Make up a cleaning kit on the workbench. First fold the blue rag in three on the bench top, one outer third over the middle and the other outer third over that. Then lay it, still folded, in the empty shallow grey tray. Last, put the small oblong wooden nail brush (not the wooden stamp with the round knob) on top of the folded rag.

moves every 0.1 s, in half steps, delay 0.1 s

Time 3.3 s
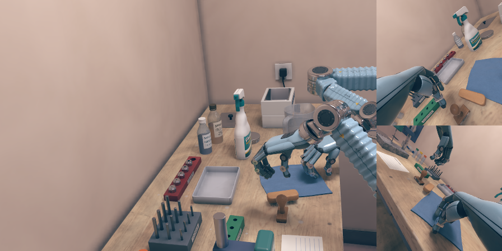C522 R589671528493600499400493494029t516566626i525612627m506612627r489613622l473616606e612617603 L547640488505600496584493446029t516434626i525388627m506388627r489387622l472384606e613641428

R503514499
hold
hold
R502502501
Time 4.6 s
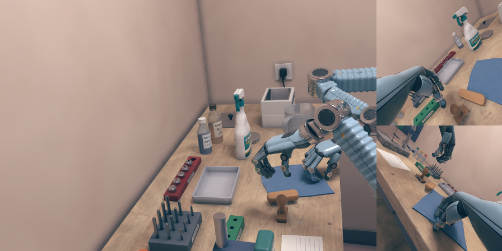C522 R590673527493600499400493494012t516577627i524605627m506607627r489605623l472607606e612617602 L547640488505600496584494446029t516434626i525388627m506388627r489387622l472384606e614641428

Rt502517493i499487498m500491499r500494500l500494500
hold
R499494502t500508497
R495482502t500508496m500496499r500498500
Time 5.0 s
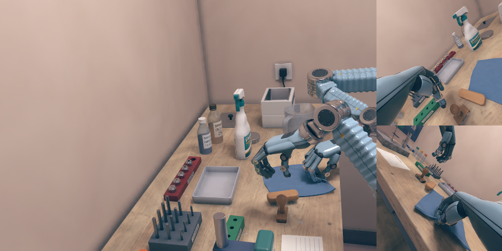C522 R589673527493600499400493494000t517586623i524600626m506601626r489599623l472602606e612617602 L547640488505600496584494446029t516434626i525388627m506388627r489387622l472384606e613641428

R490474501i499491498m500496499l500499500
R490468501t500509496r500499500
R491470500l500499500
R493476501
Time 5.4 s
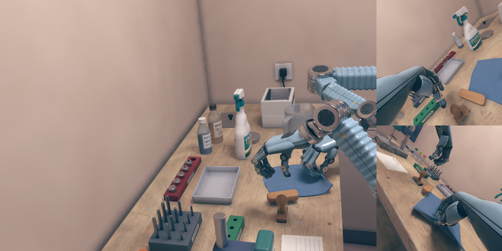C522 R587667528493600499400493494000t517586624i524599627m507600626r489598622l472601606e612613604 L547640488505600496584494446029t516434626i525388627m506388627r489387622l472384606e613641428

R496486500t501510495i499490497m500494499r500498500l500498500
R500496500t501511495l500498500
Rr500498500l500498500
Ri498489498
Ri498489497r500499500l500499500
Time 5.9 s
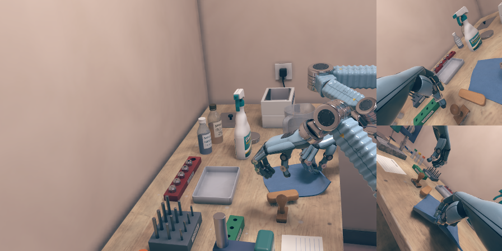C522 R587665528493600499400493494000t517585624i524599627m507599627r489595622l472598606e613612604 L547640488505600496584493446029t516434626i525388627m506388627r489387622l472384606e613641428

Rt501512494m499494498
hold
R502498501
R513496500
R521494500
R506492501
R481488501e503484506
